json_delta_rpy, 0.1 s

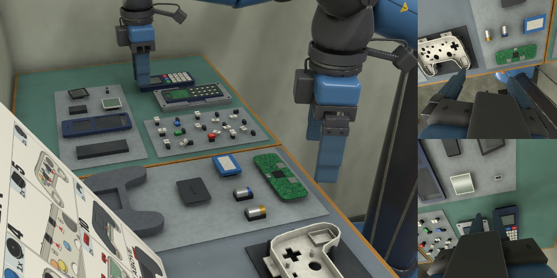R 463 -385 44, 0 0 -100, -37 -93 0, 24. L 494 116 110, 0 0 -100, -71 -71 0, 94. Camera 959 420 448, -56 -65 -51, -76 65 1

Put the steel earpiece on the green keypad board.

{"right": {"position": {"x": 11.1, "y": -12.0, "z": 0.2}}}
